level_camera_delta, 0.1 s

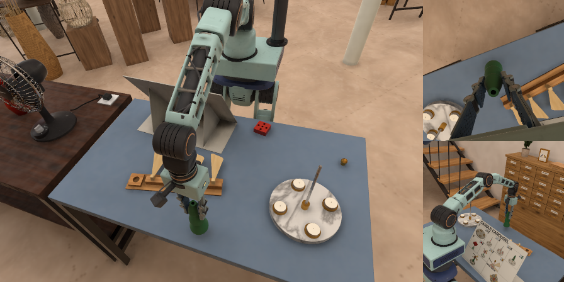R -100 627 328, 0 100 0, -91 0 42, 35. Base. Camera 771, -6 73 68, 100 9 0

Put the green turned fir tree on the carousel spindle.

R516488503500500500487
